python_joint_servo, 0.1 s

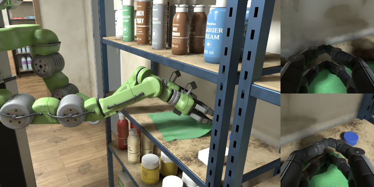R joints -29 60 13 37 150 57 -90, 831 172 66, 84 26 -47, 30 -95 0, 0, tips 18 -3 147, 18 6 149, -18 10 148, -18 -6 149. L joints 3 26 27 84 134 92 -102, 749 316 70, 80 37 -47, 41 -91 0, 0, tips 18 2 147, 18 -7 148, -18 -7 149, -18 8 148. Torso joints 474. Camera 818 -678 452, -28 90 -34, 95 30 0
right.servo_j([-0.514, 1.040, 0.231, 0.639, 2.626, 0.992, -1.569])
right.gripper.move(0.000)
right.move_thumb(0.018, -0.003, 0.147)
right.move_index(0.018, 0.006, 0.149)
right.move_middle(-0.018, 0.010, 0.148)
right.move_ring(-0.018, -0.006, 0.149)
left.servo_j([0.055, 0.448, 0.472, 1.460, 2.330, 1.599, -1.788])
left.gripper.move(0.000)
left.move_thumb(0.018, 0.002, 0.147)
left.move_index(0.018, -0.007, 0.148)
left.move_middle(-0.018, -0.007, 0.149)
left.move_ring(-0.018, 0.008, 0.148)
torso.move(0.474)

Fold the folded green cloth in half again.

right.servo_j([-0.514, 0.995, 0.268, 0.680, 2.620, 1.022, -1.588])
right.move_thumb(0.018, 0.027, 0.127)
right.move_index(0.018, -0.038, 0.116)
right.move_middle(-0.018, -0.033, 0.118)
right.move_ring(-0.018, 0.037, 0.116)
left.servo_j([0.046, 0.420, 0.485, 1.494, 2.319, 1.605, -1.789])
left.move_thumb(0.018, -0.026, 0.128)
left.move_index(0.018, 0.033, 0.118)
left.move_middle(-0.018, 0.037, 0.116)
left.move_ring(-0.018, -0.035, 0.117)
